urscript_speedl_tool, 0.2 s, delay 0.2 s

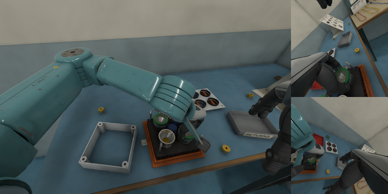R 208 188 116, 0 100 0, 46 0 89, 96, tips 15 -12 123, 21 106 124, 4 106 125. L 142 348 223, 0 100 0, -78 0 -63, 47, tips 15 -14 124, 21 -75 125, 4 -76 125. Base. Camera 438, 0 66 75, 100 0 0

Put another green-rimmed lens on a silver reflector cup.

speedl(in_tool([0.000, 0.000, 0.000, 0.00, 0.00, 0.00]), a=5) # right
rq_move(0) # right
set_thumb([0.000, 0.000, 0.000]) # right
set_index([0.000, 0.000, 0.000]) # right
set_middle([0.000, 0.000, 0.000]) # right
speedl(in_tool([0.000, 0.000, 0.000, 0.00, 0.00, 0.00]), a=5) # left
rq_move(134) # left
set_thumb([-0.004, 0.066, 0.008]) # left
set_index([-0.001, -0.036, 0.006]) # left
set_middle([-0.002, -0.026, 0.006]) # left
set_base([0.000, 0.000, 0.00])
